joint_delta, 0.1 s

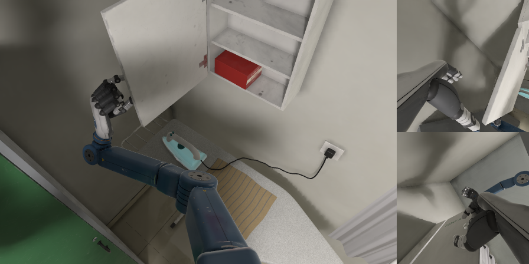R joints 47 -1 -74 60 -98 -109 61, 802 -15 1491, 44 -85 30, 4 35 94, 37, tips 21 26 177, 21 107 178, 9 61 105, -14 57 94, -31 55 85. L joints 121 -1 -85 48 76 -107 49, 822 -41 1882, -14 21 -97, -97 -20 10, 136, tips 21 15 175, 30 -148 177, 6 -149 178, -18 -150 173, -40 -147 146. Torso joints 815. Camera 112 -215 2165, 57 -2 -82, -10 -99 -4

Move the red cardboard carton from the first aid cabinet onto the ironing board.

R467486488448491544537499t500500500i500500500m500500500r500500500l500500500 L500501500502500500501500 T501
